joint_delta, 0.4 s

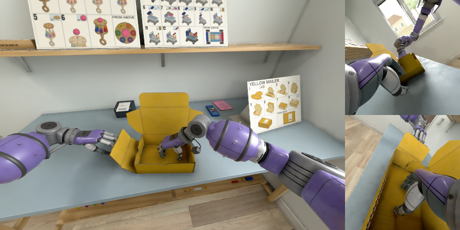R joints 85 35 -64 97 74 -61 -21, 512 -31 17, 0 0 -100, 31 95 0, 58, tips 15 8 124, 21 80 125, 4 81 125, -13 83 121. L joints 83 49 -54 61 138 -83 -95, 530 221 70, -1 -55 -84, 1 84 -55, 37, tips 15 -21 125, 21 -73 126, 4 -73 125, -12 -73 122. Torso joints 364. Base. Head -6 35. Camera 191 -9 480, 81 -8 -58, -10 -100 0

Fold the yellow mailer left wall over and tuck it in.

R495496493491494501497499t500504501i500504501m500501501r500500500 L536512456663446620630510t500506500i500494500m500492500r500494500 T499 B500500500
